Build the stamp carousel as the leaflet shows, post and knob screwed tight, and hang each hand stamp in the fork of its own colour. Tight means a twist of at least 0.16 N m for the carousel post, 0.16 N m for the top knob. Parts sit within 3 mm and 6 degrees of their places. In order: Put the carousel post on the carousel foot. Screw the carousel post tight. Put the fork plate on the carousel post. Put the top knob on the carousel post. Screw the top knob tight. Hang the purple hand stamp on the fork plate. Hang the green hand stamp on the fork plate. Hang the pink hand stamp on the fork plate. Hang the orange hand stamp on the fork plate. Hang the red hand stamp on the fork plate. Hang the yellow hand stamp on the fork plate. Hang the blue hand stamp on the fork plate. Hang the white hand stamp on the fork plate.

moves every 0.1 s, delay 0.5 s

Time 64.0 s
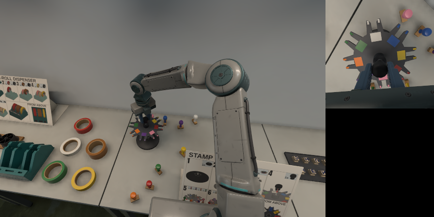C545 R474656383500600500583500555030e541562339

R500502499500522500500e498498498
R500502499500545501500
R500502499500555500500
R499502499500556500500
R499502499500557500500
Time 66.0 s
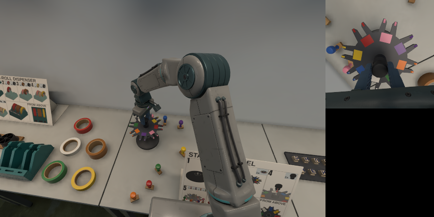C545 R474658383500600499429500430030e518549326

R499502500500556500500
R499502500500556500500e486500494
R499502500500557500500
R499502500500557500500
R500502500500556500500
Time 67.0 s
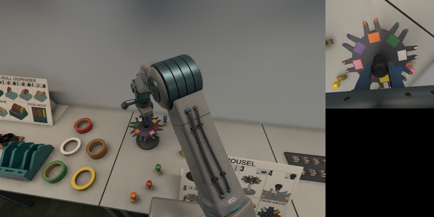C545 R474658383500600500468500595030e501547318

R500502499500556500500
R500502499500553500500
R500502499500534500500
R499502499499514500514
R500502499499503500513
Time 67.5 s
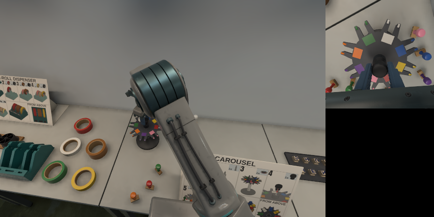C545 R474658383500600500564500577030e492549313

R500501500500500500500
R500500500
R500500499500496500500
R500500499500478500500
R500499500500457500500
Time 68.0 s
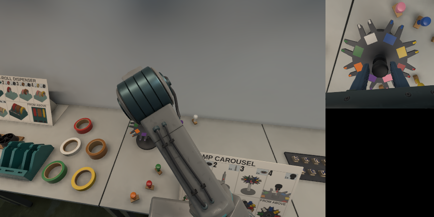C545 R474659383500600500593500536043e488551311

R500499500500446500500
R500499500500444500500
R500499500500445500500
R501499500500445500500
R501499500500444500500
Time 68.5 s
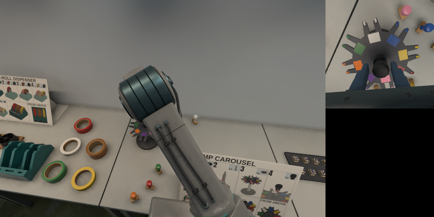C545 R474659383500600500571500571043e490550312

R500499500500444500500
R500499500499445500500
R500500500499445500500
R500500500500444500500
R500500499500444501500
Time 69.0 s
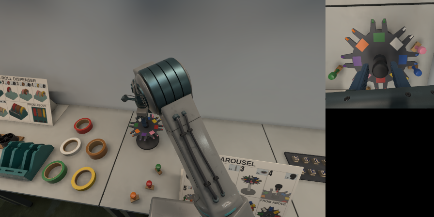C545 R474658383500600500487500599043e499548316

R500500499500445500500
R501500500500445500500
R500500500500444500500
R500500500500444500500
R500500500500445500500
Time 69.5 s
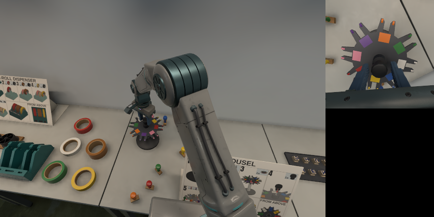C545 R474658383500600500409500541043e508547320

R501500500500445500500
R501500500500445500500
R500500500500445500500
R500500500500444500500
R500500500500444500500
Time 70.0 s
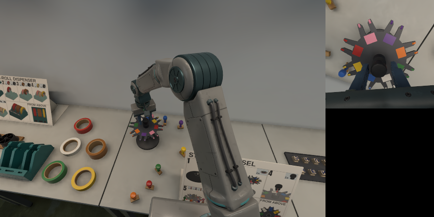C545 R474658383500600500423500436043e516548325

R500500500500445500500
R500500500500445500500
R500500500500444500500
R501499500500444500500
R500500500500445500500
